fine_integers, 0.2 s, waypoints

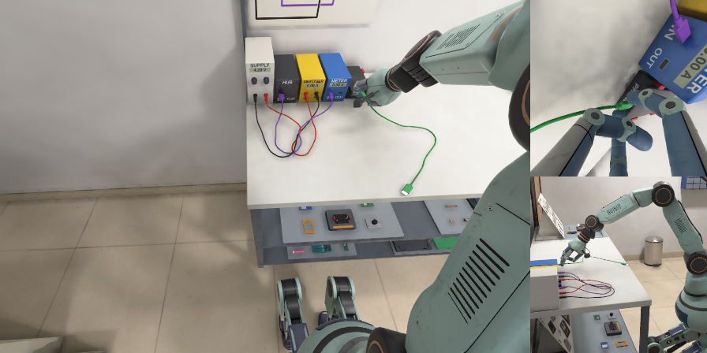R 617 -144 38, 62 -1 -79, 79 -1 62, 28, tips 0 28 103, 15 12 146, -17 10 147. Base. Camera 74 205 451, 55 -4 -84, -7 -100 0
61712,-14377,3777,18501,18226,6259,2846,0,2803,10272,1521,1158,14635,-1702,961,14654,0,0,0

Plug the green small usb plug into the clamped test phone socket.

60934,-14505,3804,18054,18271,6610,2831,0,2883,10238,1621,958,14635,-1726,902,14657,1,1,0
